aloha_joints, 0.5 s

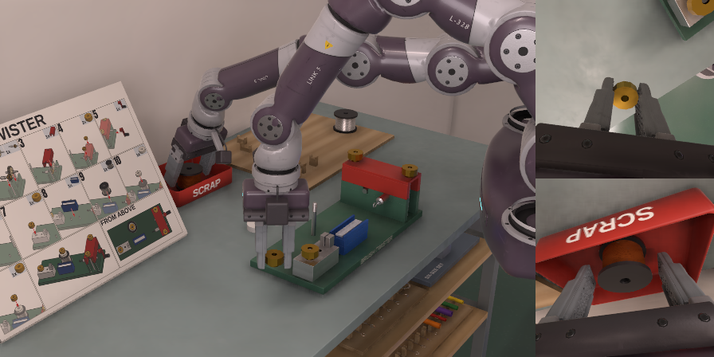R joints 0 93 -14 36 160 -45 -134, 721 -239 33, 35 -24 -91, 56 83 0, 77. L joints -3 25 28 95 -1 31 111, 448 171 108, 0 1 -100, -96 -28 0, 28. Torso joints 691. Base. Camera 194 1313 790, 21 -88 -43, -97 -23 2
[-0.054, 0.437, 0.494, 1.661, -0.025, 0.548, 1.935, 0.30, -0.005, 1.629, -0.246, 0.626, 2.797, -0.792, -2.338, 0.81, 0.691, 0.000, 0.000, 0.000]

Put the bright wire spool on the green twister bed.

[-0.054, 0.437, 0.494, 1.662, -0.025, 0.548, 1.935, 0.20, -0.005, 1.535, -0.235, 0.750, 2.781, -0.755, -2.317, 0.81, 0.691, 0.000, 0.000, 0.000]
